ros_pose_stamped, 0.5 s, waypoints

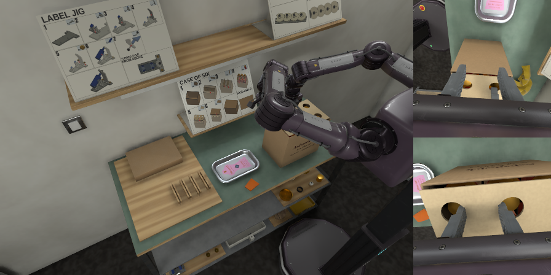R 531 76 270, 0 -1 -100, 0 -100 1, 49. L 483 248 366, 0 -17 -98, 100 0 0, 50. Base. Camera -183 865 1214, 61 -27 -75, -45 -89 -4
right_pose: {position: {x: 0.5308, y: 0.0762, z: 0.2701}, orientation: {x: 1.000, y: 0.000, z: 0.001, w: 0.003}}
right_gripper: {position: 0.0490}
left_pose: {position: {x: 0.4832, y: 0.2478, z: 0.3660}, orientation: {x: 0.705, y: 0.704, z: -0.063, w: 0.061}}
left_gripper: {position: 0.0497}
base: {forward: 0.0000, left: 0.0000, turn_left: 0.000}

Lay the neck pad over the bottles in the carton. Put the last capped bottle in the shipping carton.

right_pose: {position: {x: 0.5303, y: 0.0740, z: 0.2703}, orientation: {x: 1.000, y: 0.004, z: 0.004, w: 0.003}}
right_gripper: {position: 0.0390}
left_pose: {position: {x: 0.4836, y: 0.2471, z: 0.3660}, orientation: {x: 0.705, y: 0.704, z: -0.063, w: 0.061}}
base: {forward: 0.0000, left: 0.0003, turn_left: 0.000}
